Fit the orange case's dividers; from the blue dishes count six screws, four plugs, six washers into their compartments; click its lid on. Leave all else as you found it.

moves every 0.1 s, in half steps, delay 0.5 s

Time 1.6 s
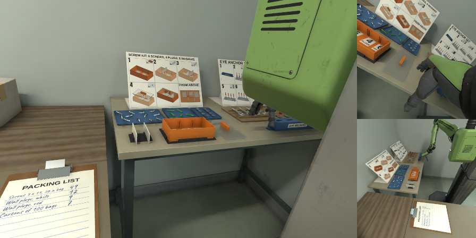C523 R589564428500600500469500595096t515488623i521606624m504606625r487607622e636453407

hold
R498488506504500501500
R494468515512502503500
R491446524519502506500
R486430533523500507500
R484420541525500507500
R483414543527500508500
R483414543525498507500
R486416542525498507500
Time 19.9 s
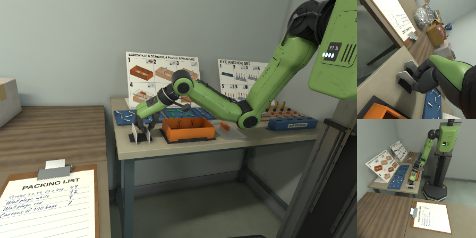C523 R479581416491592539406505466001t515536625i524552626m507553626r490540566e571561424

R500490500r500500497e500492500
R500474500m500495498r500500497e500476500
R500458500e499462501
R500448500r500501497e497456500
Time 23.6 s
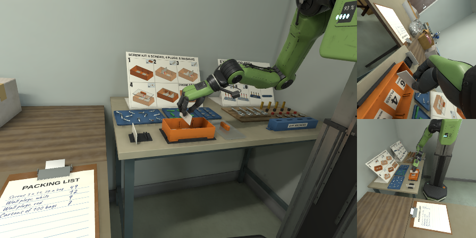C523 R515566429476591535408489462000t515538624i524552625m507552625r489543556e612527458

R501502496
hold
R500502497
R500504497499500499500
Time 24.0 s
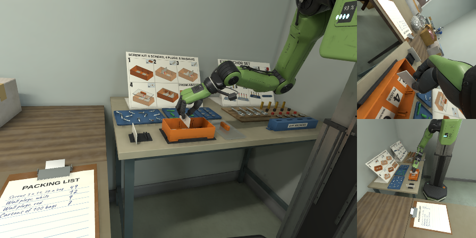C523 R514569429481591537406495466000t515538624i524552625m507552625r489543556e611530454

R500506497
R500504500
R501502501500500500500
hold
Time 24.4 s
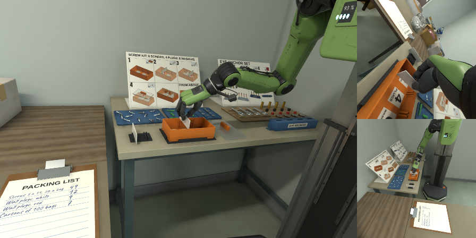C523 R514570429481591537406495465000t515538624i524552625m507552625r489543556e611531453

R500500500
hold
hold
hold
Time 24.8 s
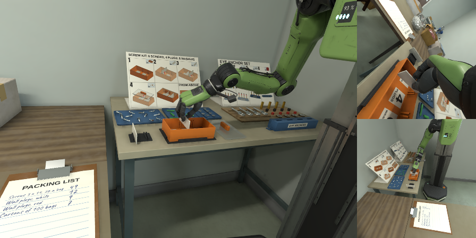C523 R514570428482591537406495466000t515538624i524552625m507552625r489543556e611532452

R500502500
R501504499500498500500
R500504497
R499504499
hold
R500502500
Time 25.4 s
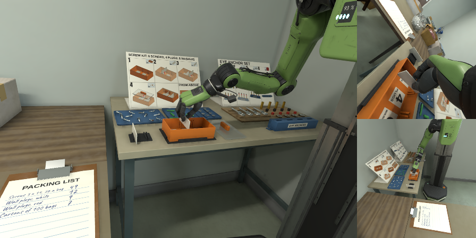C523 R514571429482591537406495466000t515538624i524552625m507552625r489543556e611532452

hold
hold
hold
R501502499
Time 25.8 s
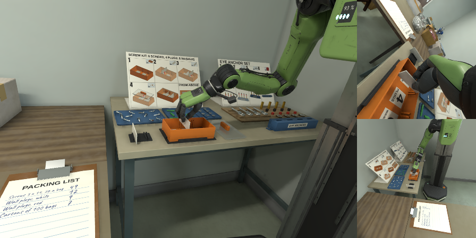C523 R514571428481591536407495465000t515538624i524552625m507552625r489543556e611532452

R501508499
R500514500499500499500
R500516500
R499518499
R499520499499500499500
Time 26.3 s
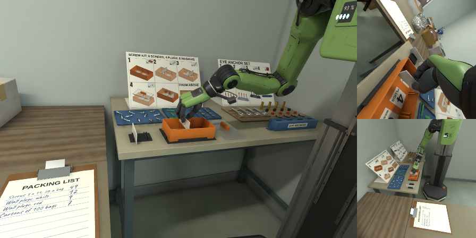C523 R514572428481591536407495465000t515538624i524552625m507552625r489543556e611532452

R499518499
R499516499
R500514500
R500510500
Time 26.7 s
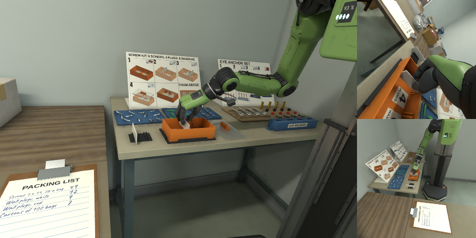C523 R514575428482592536407495465000t515538624i524552625m507552625r489543556e612533450

R500508500
R500504500500500500500
hold
hold
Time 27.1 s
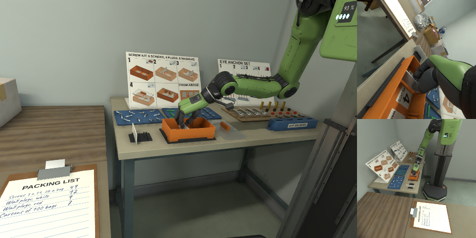C523 R514579428483592535407496465000t515538624i524552625m507552625r489543556e612533449

Rt501505498i499497499m499497498
R501498501t499500500i500499500m500499500
R501496501t500498500i500502500m500502500
R500492500t500498500i500503500m500503500
R499478499501500501500t500497500i500504500m500504500
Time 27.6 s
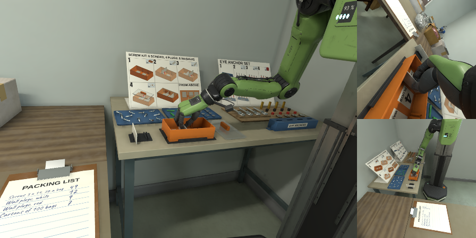C523 R514580428483592535407496465000t515538624i524552625m507552625r489543556e613534448

R493462496503500503500t500493500i500509500m500509500r500499502
R468454487503500506500t500495500r501498506
R437454478500502508500r501497507
R413468471500504506500r501498506
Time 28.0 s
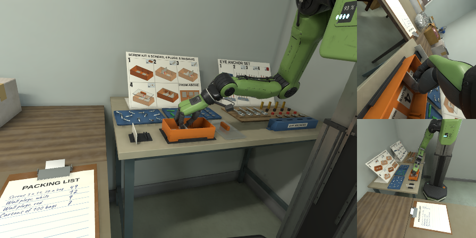C523 R514579429483592535407496465001t515536624i524553625m507553625r489543556e613533449

R397486467499504499500i500501500r500500505
R393500465500504492500
R394504464500500489500
R403508467500498486500r500500501
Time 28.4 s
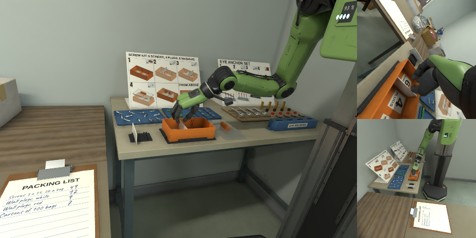C523 R507570426479591536407492465016t515531624i524562625m507562625r490541561e606536447

R411510470500496486500
R432510477500496489500
R458508483
R480504491
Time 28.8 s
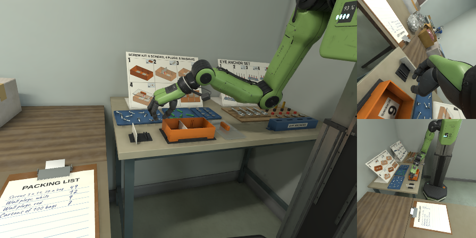C523 R488569420483592537406496467017t515531624i524563625m507563625r490541565e590542434

R494500497500500500500
hold
R501500499
hold
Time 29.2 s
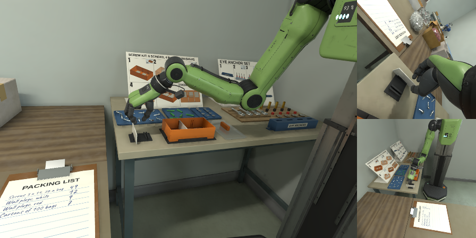C523 R472571415491593537406505465017t515531624i524563625m507563625r490540566e569541421

hold
hold
R494522494497500500500
R489542491496502501500
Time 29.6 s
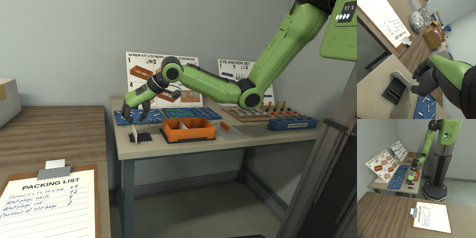C523 R470572414491593536406505465017t515530624i524563625m507563625r490540566e567540420

R492546491496502501500
R499534496497500500500
R501518499499500499500
hold
hold
